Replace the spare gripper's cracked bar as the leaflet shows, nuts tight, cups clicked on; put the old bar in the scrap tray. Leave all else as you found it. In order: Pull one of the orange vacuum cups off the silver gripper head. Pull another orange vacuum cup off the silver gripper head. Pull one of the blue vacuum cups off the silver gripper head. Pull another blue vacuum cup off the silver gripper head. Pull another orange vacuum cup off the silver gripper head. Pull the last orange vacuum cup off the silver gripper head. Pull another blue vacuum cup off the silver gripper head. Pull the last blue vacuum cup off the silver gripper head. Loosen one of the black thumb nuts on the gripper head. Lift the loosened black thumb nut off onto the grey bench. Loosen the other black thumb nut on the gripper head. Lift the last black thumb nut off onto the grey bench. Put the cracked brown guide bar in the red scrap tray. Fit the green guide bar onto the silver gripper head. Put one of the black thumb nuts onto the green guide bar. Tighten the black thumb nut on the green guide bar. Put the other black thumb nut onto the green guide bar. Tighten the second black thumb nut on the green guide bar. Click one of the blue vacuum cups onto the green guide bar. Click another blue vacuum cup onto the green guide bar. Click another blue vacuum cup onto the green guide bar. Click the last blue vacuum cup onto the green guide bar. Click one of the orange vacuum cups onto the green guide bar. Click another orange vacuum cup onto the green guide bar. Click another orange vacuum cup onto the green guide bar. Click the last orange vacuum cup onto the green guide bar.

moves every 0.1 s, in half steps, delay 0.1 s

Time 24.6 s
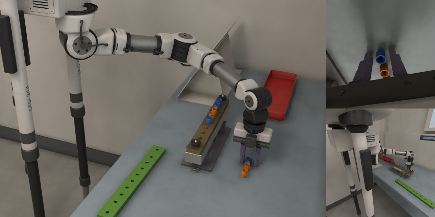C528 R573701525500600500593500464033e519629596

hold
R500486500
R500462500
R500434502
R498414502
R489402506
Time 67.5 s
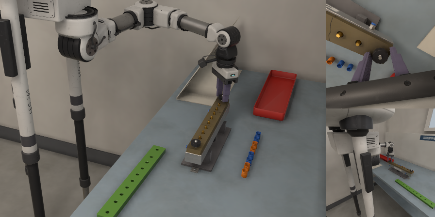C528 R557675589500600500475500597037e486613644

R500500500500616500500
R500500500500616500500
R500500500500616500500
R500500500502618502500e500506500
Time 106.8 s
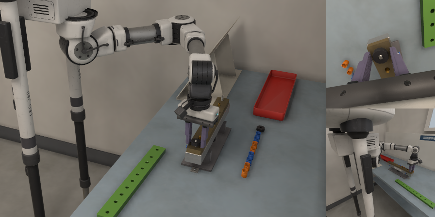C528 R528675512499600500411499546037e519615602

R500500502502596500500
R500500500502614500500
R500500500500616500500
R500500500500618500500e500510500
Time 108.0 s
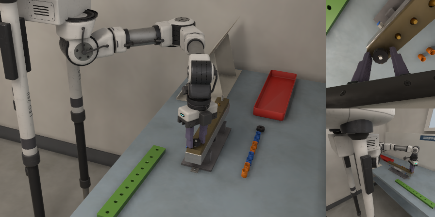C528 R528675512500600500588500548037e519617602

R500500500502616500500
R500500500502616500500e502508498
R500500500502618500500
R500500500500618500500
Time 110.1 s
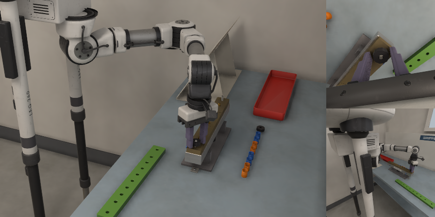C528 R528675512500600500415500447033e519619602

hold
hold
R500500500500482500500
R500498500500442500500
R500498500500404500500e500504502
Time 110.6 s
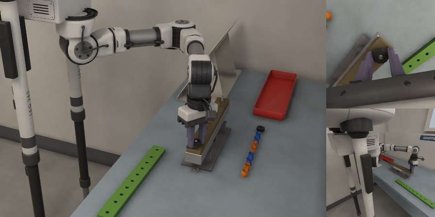C528 R528675512500600500417500444028e519619602

R500498500500386500500
R500498500500384500500
R500498500500384498500
R500498500500382498500
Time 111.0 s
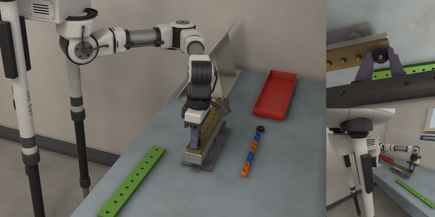C528 R528675512500600500474500403028e519619601

R500498500498382498500
R500498500498382500500
R500498500498384498500
R500498500498384498500e499504504
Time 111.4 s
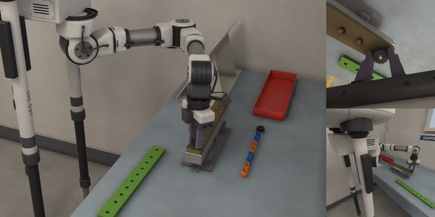C528 R528675512500600501552501415028e519618601

R500498500498384498500
R500498500498382498500
R500498500498382498500
R500498500498382498500
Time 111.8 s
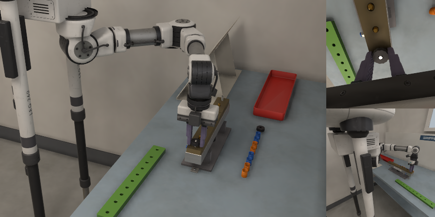C528 R528675512499600501598501478028e519618601

R500498500500384498500
R500498500500384498500
R500496500500382498500
R500496500500382498500
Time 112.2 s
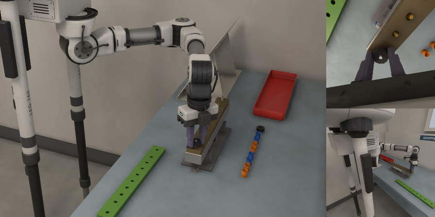C528 R528675512499600500584500555028e519617602

R500496500500382498500
R500496500500384498500
R500496500500384498500e500500500
R500496500500382498500
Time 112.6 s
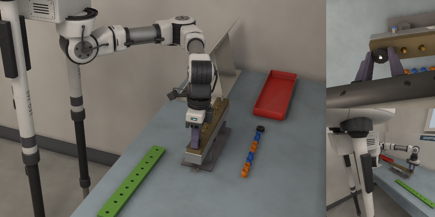C528 R528675512500600500518500598028e519615602

R500496500498382498500
R500496500498382498500
R500496500498384498500
R500496500498400498500
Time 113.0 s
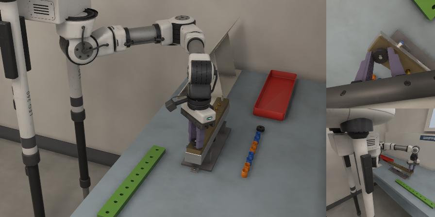C528 R528675512500600500441500581028e519615601

R500496500500440498500
hold
hold
hold
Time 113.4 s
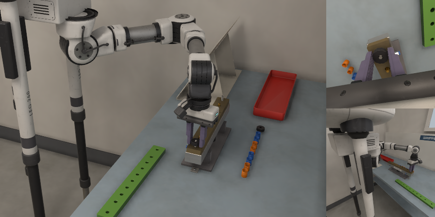C528 R528675512500600501411499546028e519614601

R500496500500500500514
R500496500500500500509
hold
hold
R500502502500518500500
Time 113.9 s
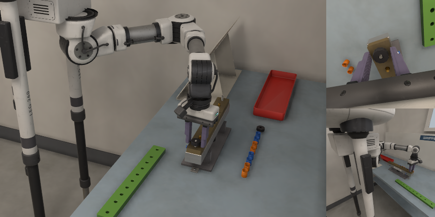C528 R528674512500600500411499546042e519613601

R500502500500558500500
R500502500500596500500
R500502500500614500500e500514502
R500502500500616500500
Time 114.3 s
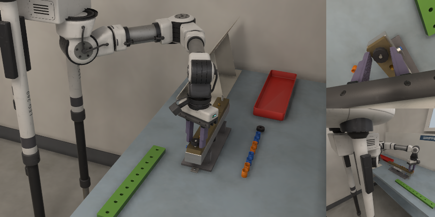C528 R528674512500600500432500573037e518614601

R498500500502616500500
R500500500502618500500
R500500500502618500500
R500500500500616500500e499510504
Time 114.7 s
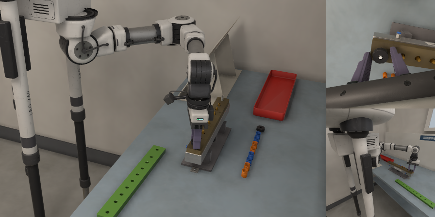C528 R528675512500600500506500600037e519615601

R500500500500616500500
R500500502502616502500
R500500500502618500500
R500500500500618500500
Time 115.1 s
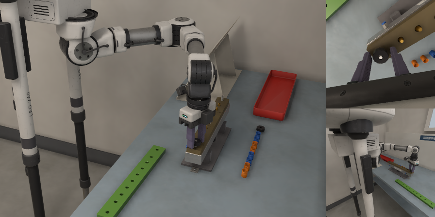C528 R528675512500600500576500565037e519616602

R500500500500618500500
R500500500502616502500e502510498
R500500500502616500500
R500500500500616500500
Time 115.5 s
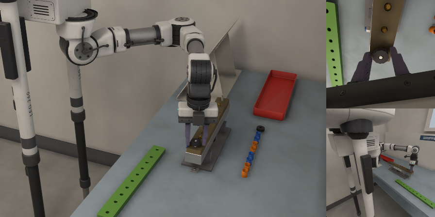C528 R528675512500600500600500490037e519617602

R500500500500618500500
R500500500502618502500
R500500500502616500500
R500500500502616500500e500508502
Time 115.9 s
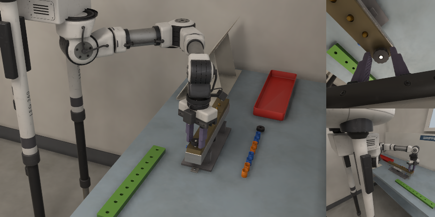C528 R528675512500600500562500421037e519618602

R500500500500618500500
R500500500502618502500
R500500500502616500500
R500500500502616500500
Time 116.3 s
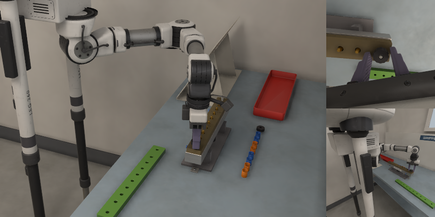C528 R528675512500600500486500401037e519619602

R500500500500616500500e500510500
R500500500500600500500
R500500500500560500500
hold
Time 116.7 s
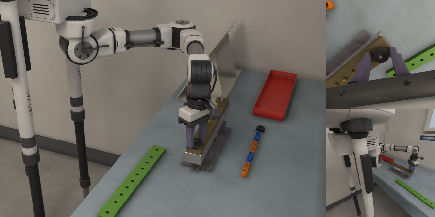C528 R528675512500600500421500438037e519620602

hold
hold
R500500500500500500463
hold
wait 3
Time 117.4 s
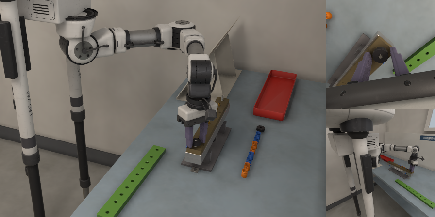C528 R528675512500600500415500447037e519619602

hold
hold
hold
R500500500500482500500
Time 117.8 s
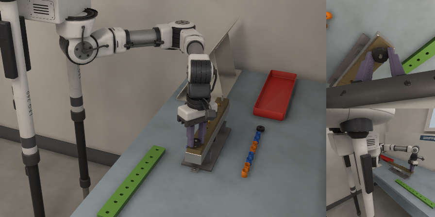C528 R528675512500600500415500447029e519619602

R502500498500442500500
R502500498500404500500
R502500498498386500500
R502500500498382500500
